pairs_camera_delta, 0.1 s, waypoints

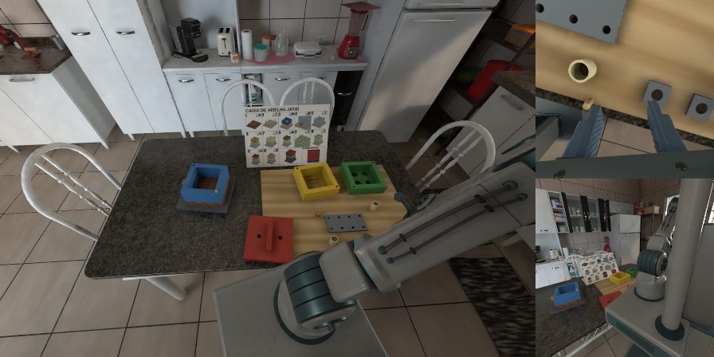R 454 206 784, -6 54 84, 90 -33 28, 44. Base. Camera 838, 0 -64 -77

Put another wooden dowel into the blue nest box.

position x=+48 y=+27 z=+7 rotation rx=+0.5 ry=+0.0 rz=+0.0 | base forward=+0 left=+0 turn_left=+0.0
